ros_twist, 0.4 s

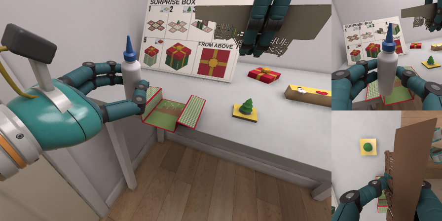R 460 -155 190, 0 0 -100, -93 38 0, 0, tips 0 -5 145, 12 4 146, -12 4 146. L 411 57 147, 86 -50 -8, -50 -84 -21, 25, tips 0 22 145, 12 -20 147, -12 -21 146. Base. Head 0 38. Camera 195 0 253, 79 0 -61, -1 -100 0

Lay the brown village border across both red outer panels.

right_twist: {linear: {x: 0.001, y: -0.005, z: -0.001}, angular: {x: -0.02, y: -0.04, z: 0.00}}
right_gripper: {position: 0.000}
right_thumb: {thumb_x: 0.000, thumb_y: 0.000, thumb_z: 0.000}
right_index: {index_x: 0.000, index_y: 0.000, index_z: 0.000}
right_middle: {middle_x: 0.000, middle_y: 0.000, middle_z: 0.000}
left_twist: {linear: {x: 0.000, y: 0.000, z: 0.000}, angular: {x: 0.00, y: 0.00, z: 0.00}}
left_gripper: {position: 0.010}
left_thumb: {thumb_x: 0.000, thumb_y: 0.000, thumb_z: 0.000}
left_index: {index_x: 0.000, index_y: 0.000, index_z: 0.000}
left_middle: {middle_x: 0.000, middle_y: 0.000, middle_z: 0.000}
cmd_vel: {linear: {x: 0.000, y: 0.000}, angular: {z: 0.000}}
head: {pan: 0.00, tilt: 0.00}
